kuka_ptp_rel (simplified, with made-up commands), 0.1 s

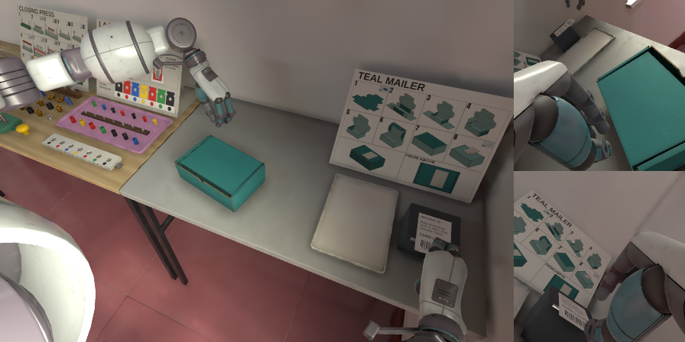R joints -15 33 32 112 79 -12 -42, 526 -614 928, 73 -14 -67, 68 2 74, 16, tips 21 32 153, 23 84 155, 9 54 93. L joints 80 30 -67 78 99 -76 -63, 731 36 953, -1 0 -100, 22 98 0, 7, tips 21 -44 153, 30 -72 155, 6 -72 154. Torso joints 523. Base. Camera 109 -414 1548, 59 30 -74, 42 -90 -3

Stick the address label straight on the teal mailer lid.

R: PTP_REL {A1 3.35, A2 -4.82, A3 1.77, A4 -1.20, A5 6.52, A6 -4.11, A7 -10.52}
R: GRIP(16.3)
L: PTP_REL {A1 0.03, A2 0.02, A3 0.03, A4 -0.03, A5 0.04, A6 -0.03, A7 -0.05}
L: GRIP(7.3)
